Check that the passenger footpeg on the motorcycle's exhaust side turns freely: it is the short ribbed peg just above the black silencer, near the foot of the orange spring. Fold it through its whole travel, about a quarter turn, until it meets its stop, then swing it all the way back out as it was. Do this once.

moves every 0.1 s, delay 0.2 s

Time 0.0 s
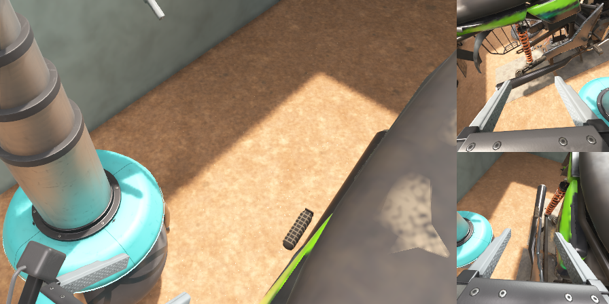C552 R477623301547563561583491445080e397568303 L479615420554562443418523447080e382570438

hold
R500502501
R502507504499501502500
R505517509497502504500
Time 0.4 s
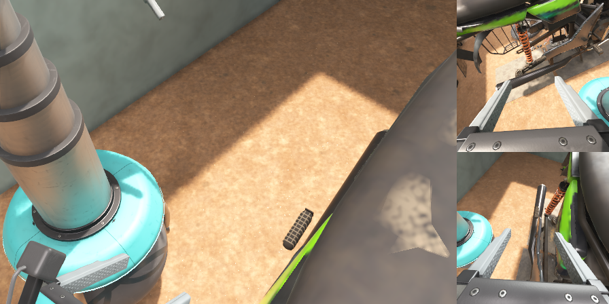C552 R477623301547563561583491445080e397568303 L479615420554562443418523447080e382570438

R508527514495504506500
R511534520493505507500
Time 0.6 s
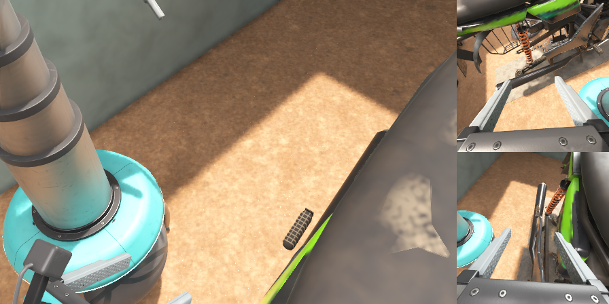C552 R478627303546566559583493444080e398569304 L479615420554562443418523447080e382570438

R516538527491505507500
R521538532489505505500
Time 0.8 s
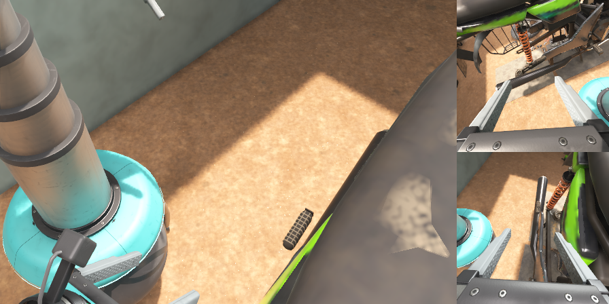C552 R481634307544571555581494442080e399571307 L479615420554562443418523447080e382570438

R527534537488504502500
R533525541487503498500e514512529
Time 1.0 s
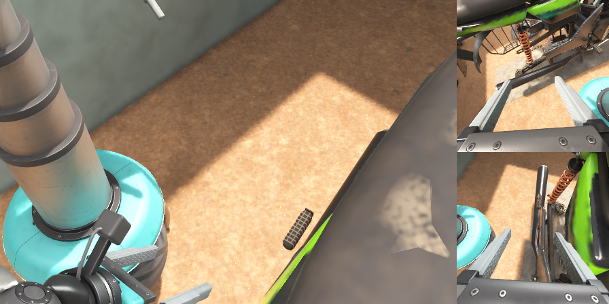C552 R485642314543577547579493439080e402574313 L479615420554562443418523447080e382570438

R538515544487502495500e514510528
R541504546488502491500e514508528
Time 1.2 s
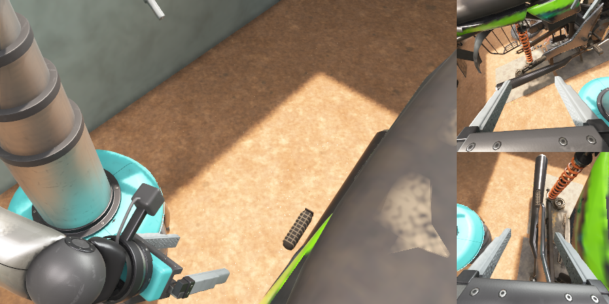C552 R492648323545580539578487438080e405576319 L479615420554562443418523447080e382570437

R542494546490501488500e513506527
R540486545492499487500e512504524
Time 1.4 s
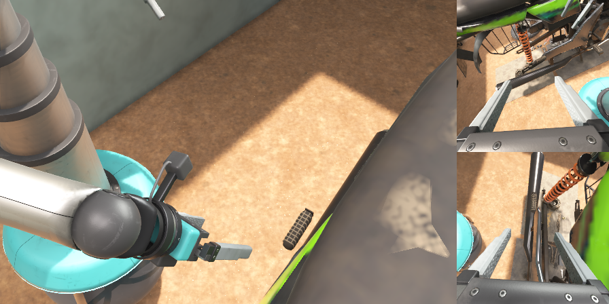C552 R501649333551580531576476439080e408578325 L479615420554562443418523447080e382570437

R535482540494499488500e511503520
R528483533495499490500e508502516
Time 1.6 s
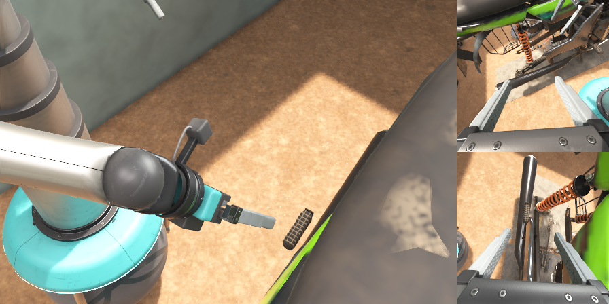C552 R510646343558577527573465441080e411579330 L479615420554562443418523447080e382570437

R518487522497499492500e505501510
R509492511e502500505
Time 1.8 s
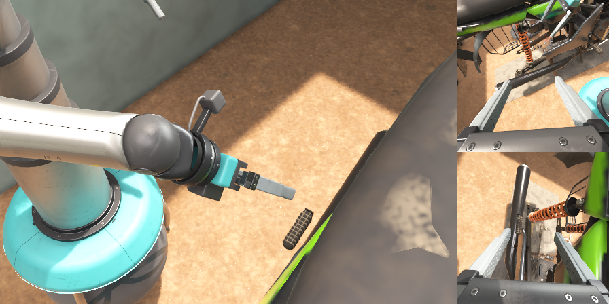C552 R516643350564573524570458443080e413580334 L479615420554562443418523447080e382570437

hold
hold
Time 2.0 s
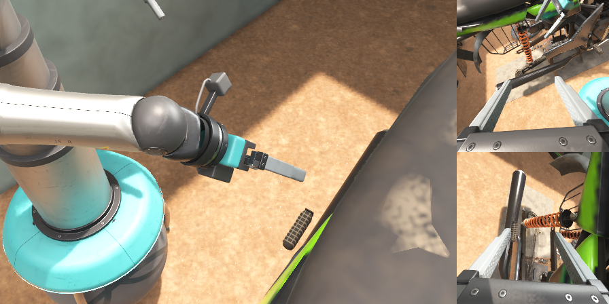C552 R518641353566571524569454444080e414580335 L479615420554562443418523447080e382570437

hold
hold
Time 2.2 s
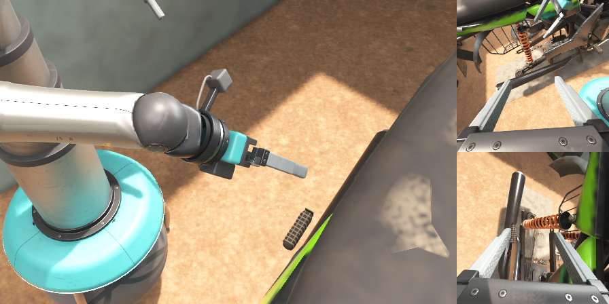C552 R519640353566571524569454444080e414580335 L479615420554562443418523447080e382570437

hold
R499501500
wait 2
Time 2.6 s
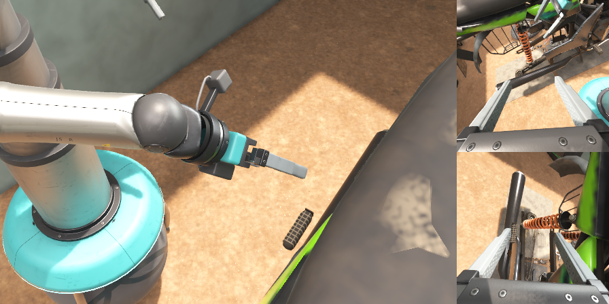C552 R518641353566571524569455444080e414580335 L479615420554562443418523447080e382570437

hold
R500501500 L500501500
R500505500e500505499 L500505500e500505500
R500511500e500512499 L500511500e500512500
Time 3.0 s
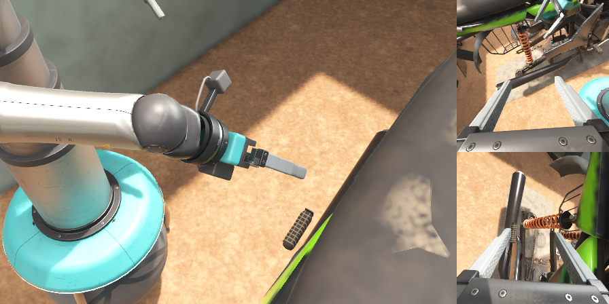C552 R518641353566571524569455444080e414580335 L479615420554562443418523447080e382570437

R500517499e499518500 L500517500e500518500
R500521499e500521500 L500521500e500521500
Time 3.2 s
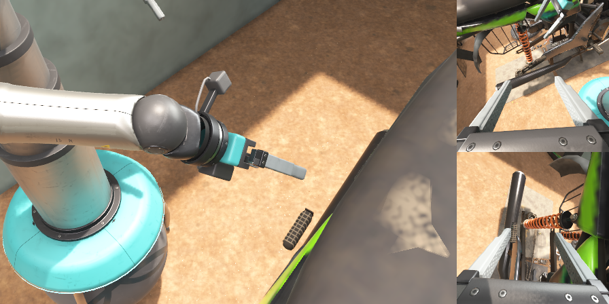C552 R518642353566571524569455444080e414582335 L479616420554562443418523447080e382572437

R500526500e501522499 L500526500e501522499
R501526500e501521499 L500526500e501522499
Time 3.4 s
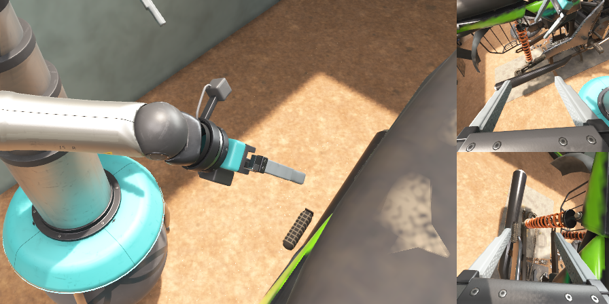C552 R518646353566571524569455444080e414586335 L479620420554562443418523447080e382576437

R500523500e501521500 L500523500e500521500
R500521500e499521500 L500521500e500521501
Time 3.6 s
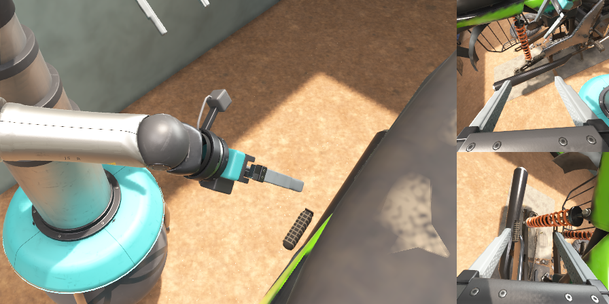C552 R518652353566571524569455444080e414591335 L479626420554562443418523447080e382581437

R500521500e499521500 L500521500e500521500
R500521500e500521500 L500521500e500521500
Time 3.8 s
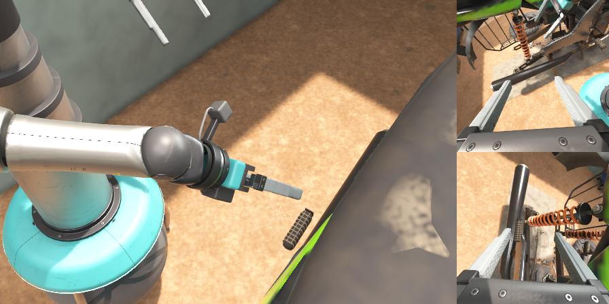C552 R518658353566571524569455444080e414596335 L479632420554562443418523447080e382586437

R500521500e500521500 L500521500e500521500
R500521500e500521500 L500521500e500521500
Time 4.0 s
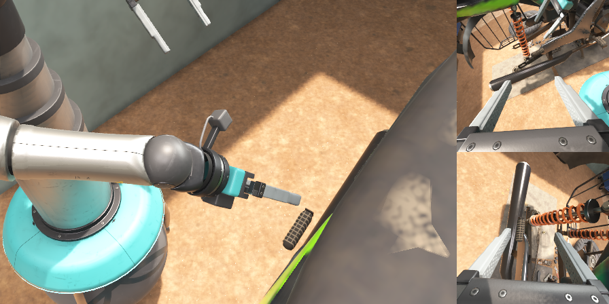C552 R518662353566571524569455444080e414600335 L479636420554562443418523447080e382590437

R500521500e500521500 L500521500e500521500
R500520500e499521500 L500520500e500521500
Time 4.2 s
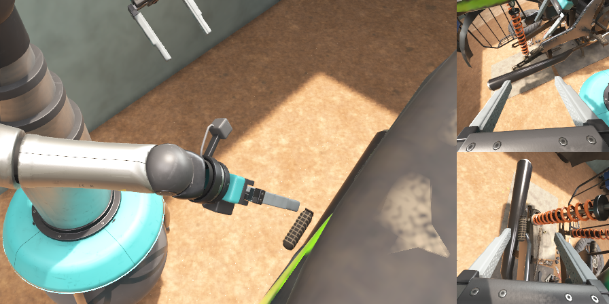C552 R518666353566571524569455444080e414605335 L479640420554562443418523447080e382595437

R500520500e499521500 L500520500e500521500
R500520500e499521500 L500520500e500521500
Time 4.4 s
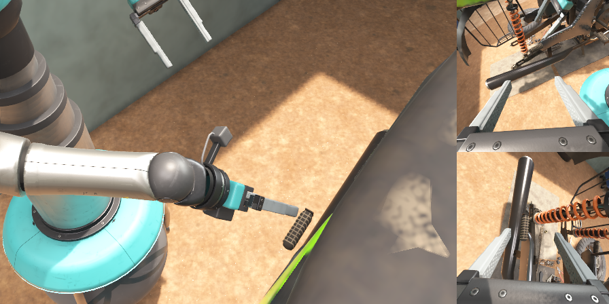C552 R518671353566571524569455444080e414609335 L479645420554562443418523447080e382599437

R500521500e500521500 L500521500e500521500
R500521500e499521500 L500521500e500521500
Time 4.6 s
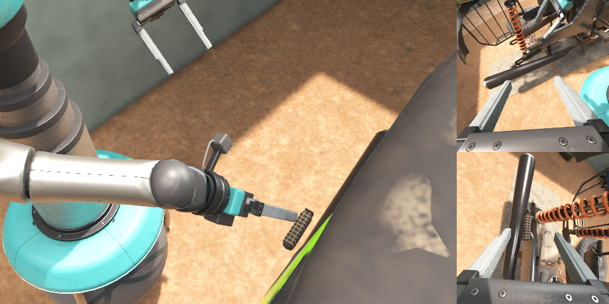C552 R518675353566571524569455444080e414614335 L479649420554562443418523447080e382604437

R500518500e499521501 L500518500e499521501
R500512500e498518501 L500512500e499517501
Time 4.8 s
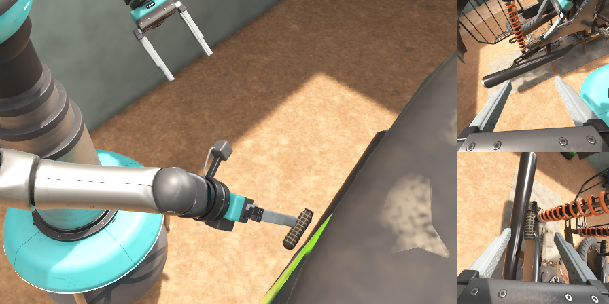C552 R518680353566571524569455444080e414618335 L479654420554562443418523447080e382609437

Re498510501 Le499509501
R500501500
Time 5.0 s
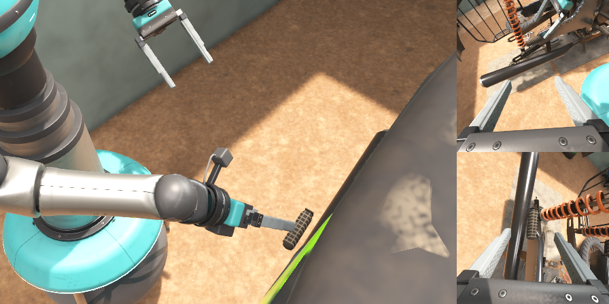C552 R518683353566571524569454444080e414622335 L479657420554562443418523447080e382613437

hold
hold
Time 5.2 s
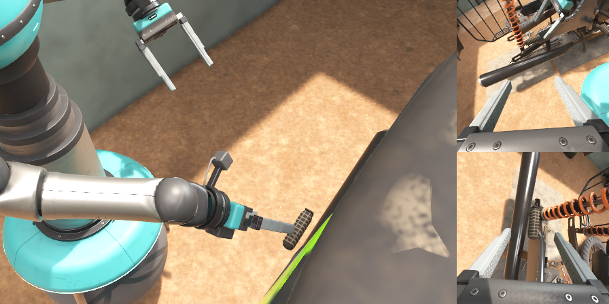C552 R518684353566571524569454444080e413623335 L479658420554562443418523447080e382613438

L500501500
hold
hold
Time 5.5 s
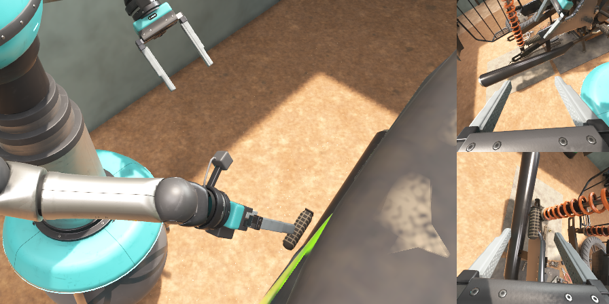C552 R518684353566571524569455444080e413623335 L479658420554562443418523447080e382613438

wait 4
R515514505500500499475
R530528511
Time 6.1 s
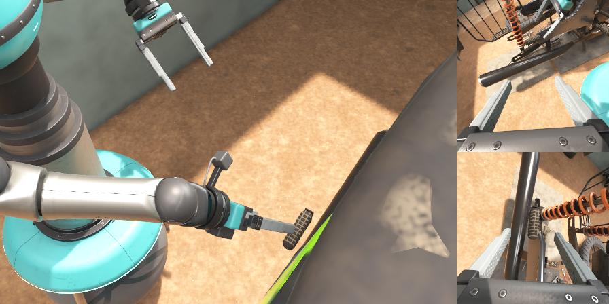C552 R518684353566571524569455444080e414623335 L479658420554562443418523447080e382613438

R536533513
R532531512
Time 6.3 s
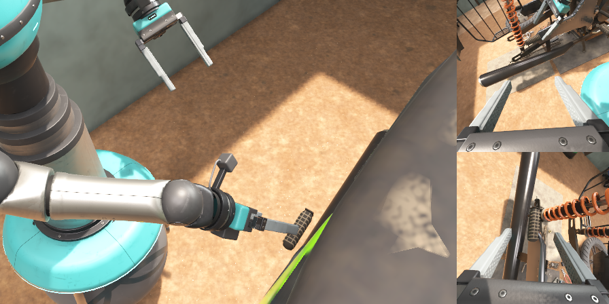C552 R525690355567570524569454444069e422623336 L479658420554562443418523447080e382613438

R526526510
R518518507
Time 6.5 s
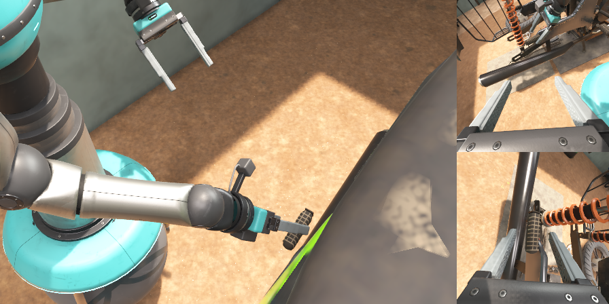C552 R533698358567570524569454444055e432622337 L479658420554562443418523447080e382613438

R508510502
hold
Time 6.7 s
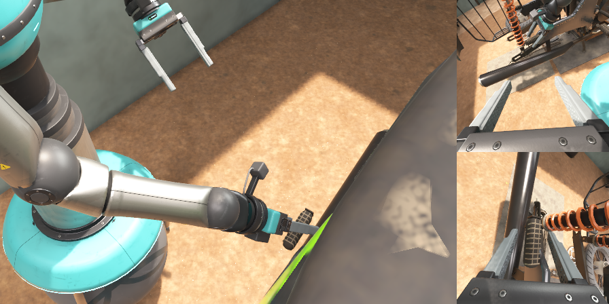C552 R536701360567570524569454444055e440620337 L479658420554562443418523447080e382613438

R500501500
R500500500500500500460
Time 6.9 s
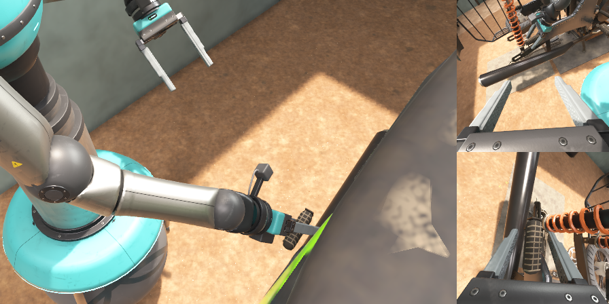C552 R536702360567570524569454444055e442620337 L479658420554562443418523447080e382613438

R500500500500500500460
R500500500500500500460
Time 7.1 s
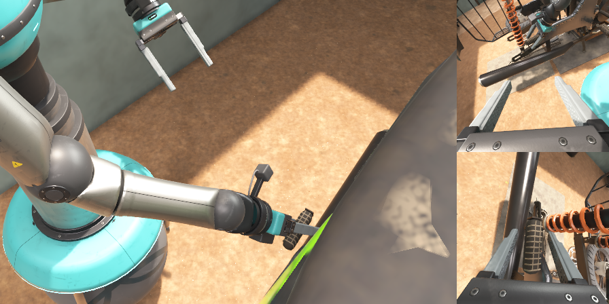C552 R537702360567570524569454444052e442620337 L479658420554562443418523447080e382613438

R500500500500500500460
R500500500500500500465
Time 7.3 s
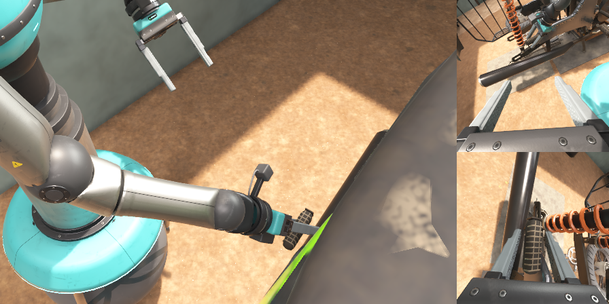C552 R536702360567570524569454444035e442620337 L479658420554562443418523447080e382613438

hold
hold
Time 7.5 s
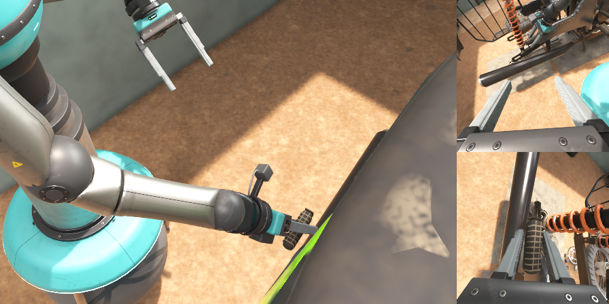C552 R536702360567571524569454444034e442620337 L479658420554562443418523447080e382613438

R500500500500500500500
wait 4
R501499500
hold
hold
R498499503497493499500
R495499505493486497500
R493499506490483495500
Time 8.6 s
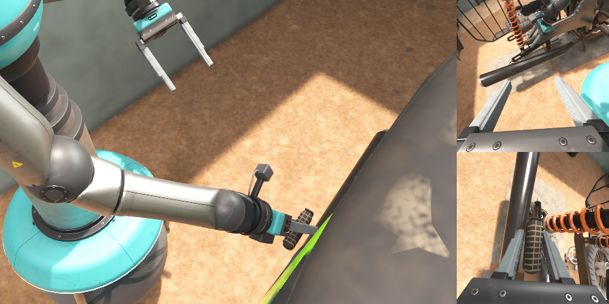C552 R536702360566571525569454445034e442620336 L479658420554562443418523447080e382613438

R492499505489483494500
R492498504489482493500
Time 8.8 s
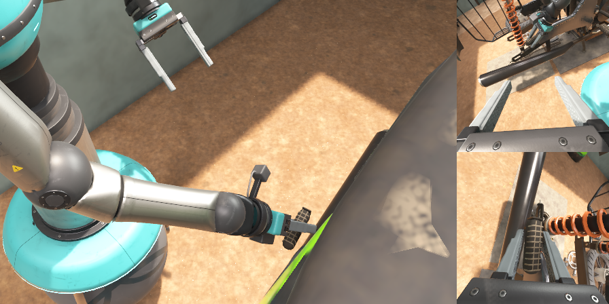C552 R535702361564571529575452455034e442620332 L479658420554562443418523447080e382613438

R492498504490482493500
R492498503490483493500
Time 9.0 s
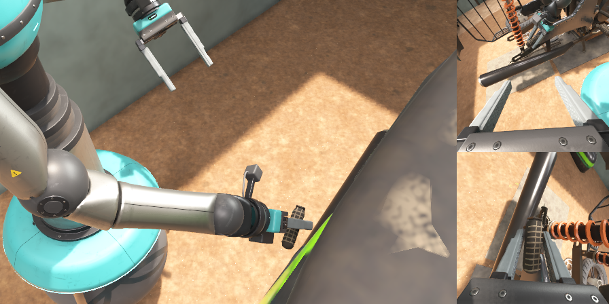C552 R533702362562571533578447467035e442620329 L479658420554562443418523447080e382613438

R492498502491483492500e501496480
R492498501491483492500e504494478
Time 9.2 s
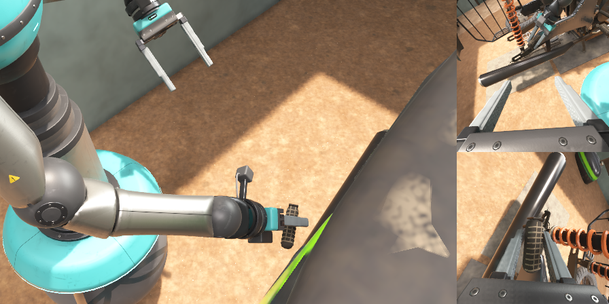C552 R530702363560572536580443480036e441619326 L479658420554562443418523447080e382613438

R492498500492483492500e504494480
R492498499492483492500e505494481
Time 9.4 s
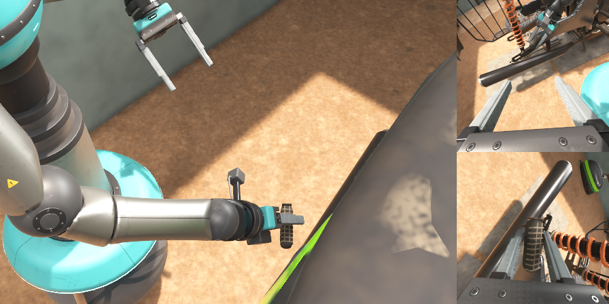C552 R528702363558571539579440493036e442618321 L479658420554562443418523447080e382613438

R492499498492483493500e505493482
R493499497492484493500
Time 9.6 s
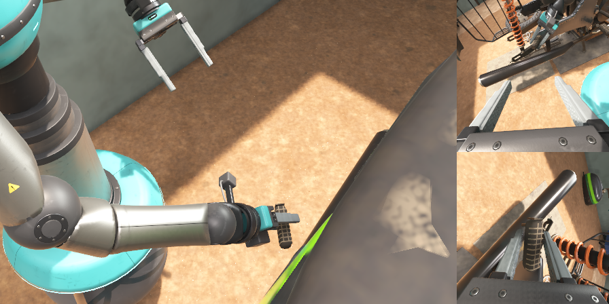C552 R526702363556571543577436505036e443617317 L479658420554562443418523447080e382613438

R493499496493484493500
R494499495493484493500
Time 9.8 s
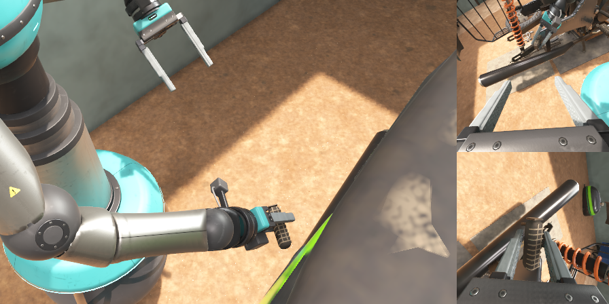C552 R523702363554571546573434517036e444615313 L479658420554562443418523447080e382613438

R494499494493484494500
R495499494493484493500
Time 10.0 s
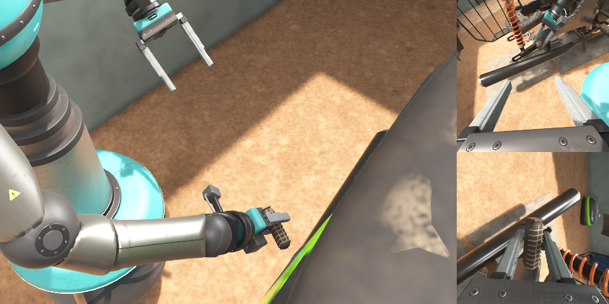C552 R521702362551570549568432527036e444615311 L479658420554562443418523447080e382613438

R496499493493485493500
R498499494493487494500
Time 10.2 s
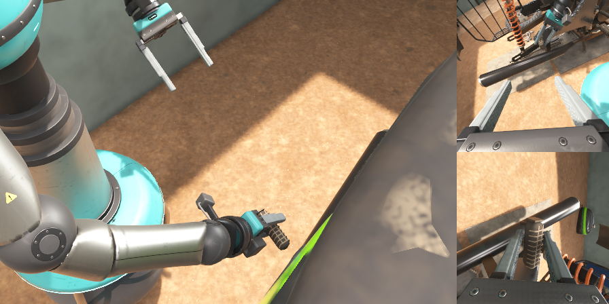C552 R519702361548570553561430537036e443615311 L479658420554562443418523447080e382613438

R500499495494490496500
hold
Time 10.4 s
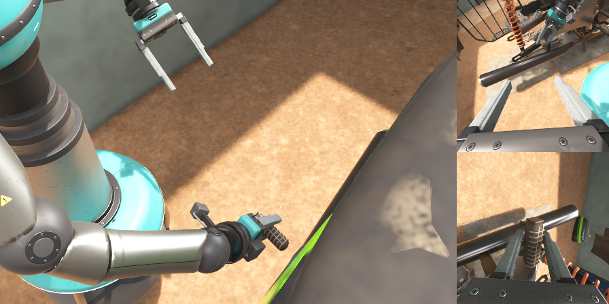C552 R518702360546569556554429544036e442615310 L479658420554562443418523447080e382613438

R503499498496498497500
hold
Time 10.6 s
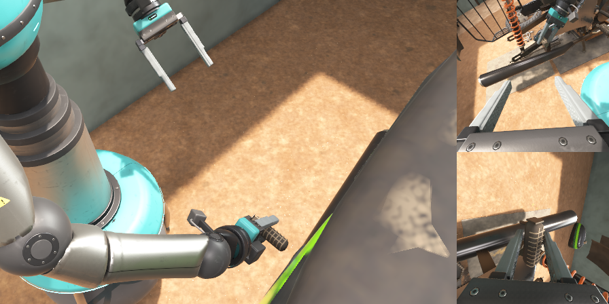C552 R517702359544570557551429548036e443615310 L479658420554562443418523447080e382613438

hold
R506499500499504500500
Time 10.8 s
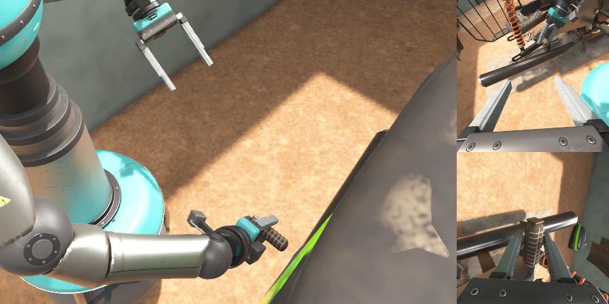C552 R517702359544570556551429548036e442615310 L479658420554562443418523447080e382613438

R509499503501510502500
R512499505503515504500
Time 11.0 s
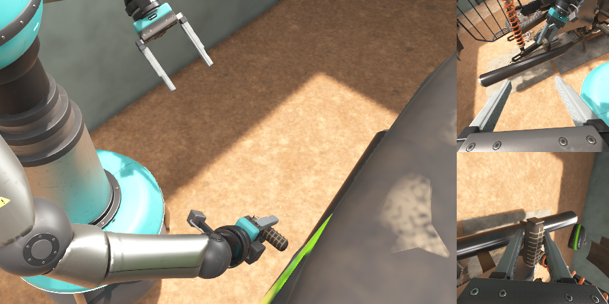C552 R517702359544570556551429548036e442615310 L479658420554562443418523447080e382613438

R513499505505515504500
R513499504506515504500
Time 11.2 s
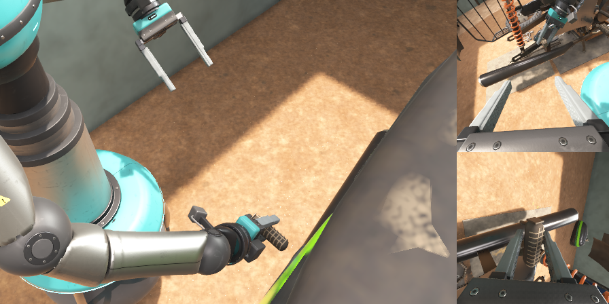C552 R518702360547571553558430542036e443614310 L479658420554562443418523447080e382613438

R514499504506516503500
R514498503506516503500
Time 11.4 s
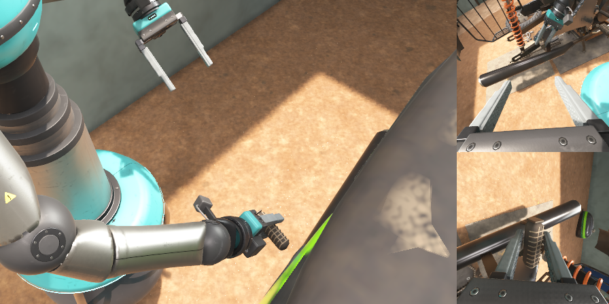C552 R520702361549571550565432533036e445614311 L479658420554562443418523447080e382613438

R513498502506515503500
R513498501506516503500
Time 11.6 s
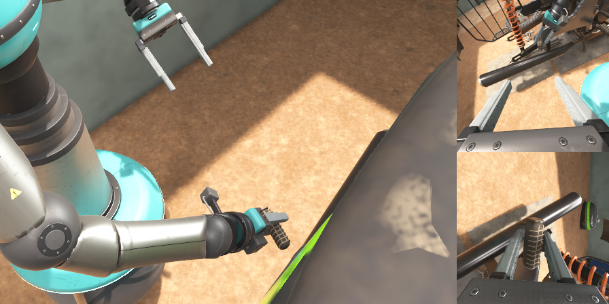C552 R523702362552571546571433522036e445615313 L479658420555562443418523447080e382613438

R513498500507516502500
R513498500507516502500
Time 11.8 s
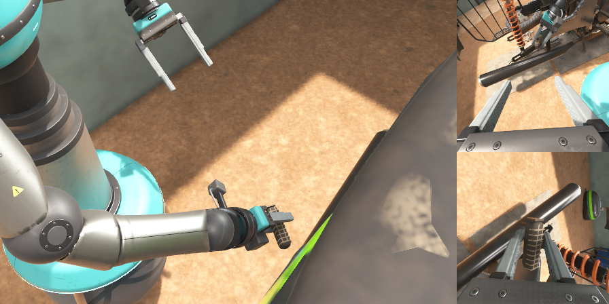C552 R525702363555572543576436511036e444617317 L479658420554562443418523447080e382613438

R513498499508517503500
R512498498508517503500
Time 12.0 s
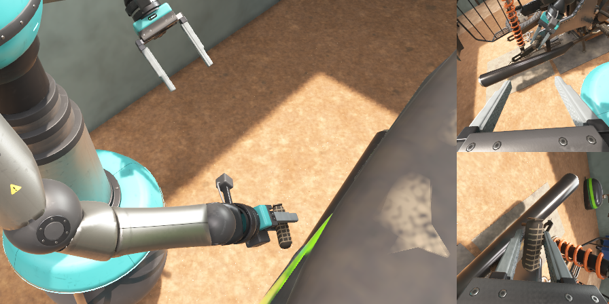C552 R527702363557572540578438499036e443618321 L479658420554562443418523447080e382613438

R511499497508517503500
R511499497509518503500
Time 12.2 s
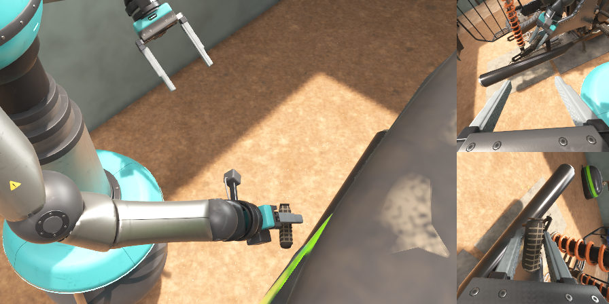C552 R530702363560571536579440487036e442619325 L479658420554562443418523447080e382613438

R511499496509518504500
R510499495509518504500
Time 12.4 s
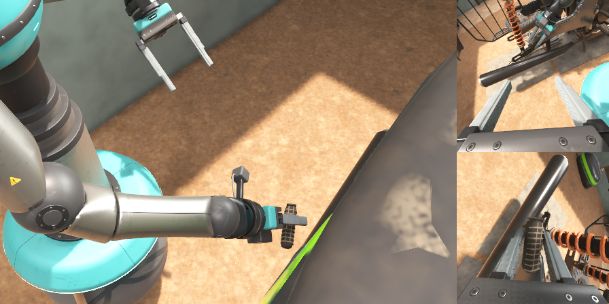C552 R532702362563571533578443474036e442620329 L479658420554562443418523447080e382613438

R510499495509517503500
R508499496508514503500
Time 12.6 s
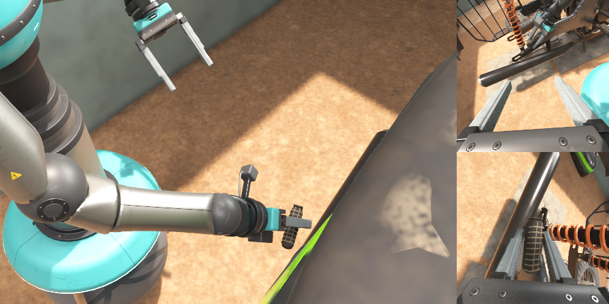C552 R534702361565571529575447461035e442620333 L479658420554562443418523447080e382613438

R506499497506510502500
R504499498504506501500
